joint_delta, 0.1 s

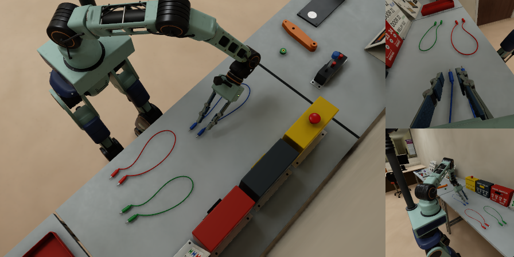R joints -31 68 16 77 -51 87 -21, 473 158 56, 2 -80 -60, -100 -3 0, 34. Torso joints 399. Base. Camera 823 -237 1174, -30 28 -91, 73 69 -3

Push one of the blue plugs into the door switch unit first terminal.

R502506498499498494501500 B500500500
